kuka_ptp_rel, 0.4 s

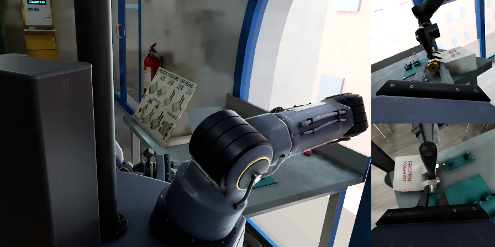R joints 29 78 48 66 -38 72 -101, 529 -99 60, -31 53 -79, 87 50 0, 21. L joints 37 84 16 104 91 57 136, 460 22 55, 51 -86 0, -78 -46 -43, 35. Torso joints 587. Base. Camera -426 -328 563, 86 37 -34, 41 -91 4

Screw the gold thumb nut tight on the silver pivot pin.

R: GRIP(0.0)
L: PTP_REL {A1 0.25, A2 0.21, A3 0.14, A4 -0.41, A5 -0.84, A6 0.01, A7 22.69}
L: GRIP(19.2)
